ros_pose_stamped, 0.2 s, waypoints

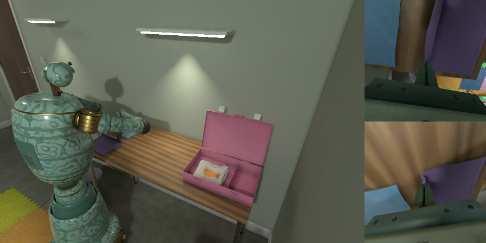R 426 -36 43, -8 23 -97, -99 4 9, 3. L 432 145 43, -10 -22 -97, -99 4 10, 3. Base. Camera -485 -1071 877, 78 42 -47, 48 -88 1
right_pose: {position: {x: 0.4265, y: -0.0361, z: 0.0427}, orientation: {x: -0.685, y: 0.719, z: 0.112, w: 0.048}}
right_gripper: {position: 0.0029}
left_pose: {position: {x: 0.4317, y: 0.1451, z: 0.0429}, orientation: {x: 0.691, y: -0.712, z: 0.044, w: 0.115}}
left_gripper: {position: 0.0031}
base: {forward: 0.0000, left: 0.0000, turn_left: 0.000}

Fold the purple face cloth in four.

right_pose: {position: {x: 0.4265, y: -0.0363, z: 0.0421}, orientation: {x: -0.685, y: 0.719, z: 0.110, w: 0.046}}
right_gripper: {position: 0.0000}
left_pose: {position: {x: 0.4315, y: 0.1466, z: 0.0422}, orientation: {x: 0.691, y: -0.713, z: 0.045, w: 0.112}}
left_gripper: {position: 0.0000}
base: {forward: 0.0000, left: 0.0004, turn_left: 0.000}
